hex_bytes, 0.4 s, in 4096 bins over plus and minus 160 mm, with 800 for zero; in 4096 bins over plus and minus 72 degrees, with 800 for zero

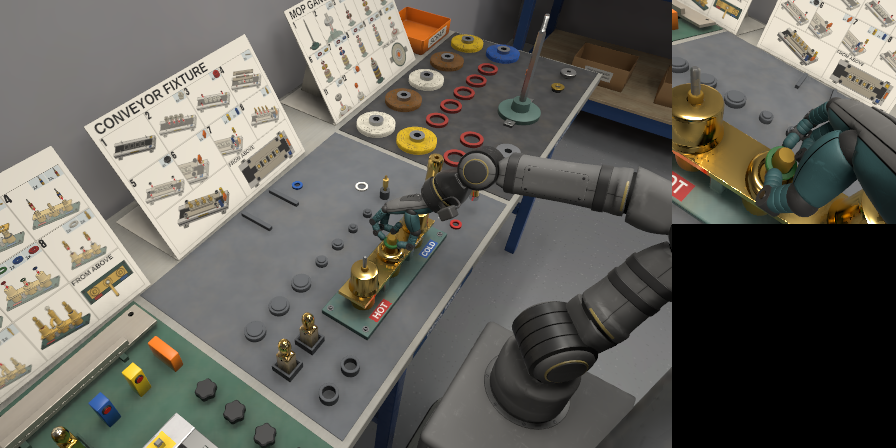R 94 693 616, -22 92 -33, -83 0 55, 14, tips 14 20 91, 14 57 92, 5 37 61. Base. Camera 779, 0 72 69, 100 1 0

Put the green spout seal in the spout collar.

7C68038717F68EB7F8D72800800800800800800800800800800800800
